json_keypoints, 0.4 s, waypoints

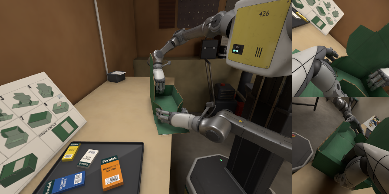R 404 -309 890, -1 -4 -100, 13 99 -4, 3, tips 17 38 133, 22 57 134, 7 58 134, -11 58 130. L 419 -51 901, -6 -98 -17, -100 6 0, 104, tips 10 5 133, 25 -127 126, 7 -122 130, -12 -117 130. Camera 636 527 1263, -14 -89 -43, -98 17 -4
{"right": {"points": [404.9, -303.7, 1010.3, 402.4, -319.9, 890.9, 405.4, -297.1, 890.0], "thumb": [16.6, 38.1, 133.3], "index": [22.5, 56.8, 134.5], "middle": [7.0, 57.8, 134.2], "ring": [-11.4, 58.4, 129.6]}, "left": {"points": [425.6, 66.6, 921.5, 357.0, -47.8, 900.5, 480.5, -54.9, 900.6], "thumb": [9.5, 5.2, 133.3], "index": [25.0, -127.0, 125.6], "middle": [6.6, -122.3, 129.8], "ring": [-11.7, -116.9, 129.7]}}

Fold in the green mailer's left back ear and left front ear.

{"right": {"points": [404.1, -304.6, 1000.7, 401.3, -319.3, 881.2, 403.9, -299.5, 880.4], "thumb": [20.6, 73.1, 116.4], "index": [21.1, 36.6, 124.7], "middle": [5.8, 49.4, 129.7], "ring": [-11.3, 56.0, 129.1]}, "left": {"points": [426.1, 64.7, 921.0, 357.2, -49.6, 900.2, 480.7, -57.0, 900.2], "thumb": [8.7, 7.1, 132.8], "index": [24.9, -123.1, 127.5], "middle": [6.6, -120.4, 130.8], "ring": [-11.8, -118.3, 128.2]}}
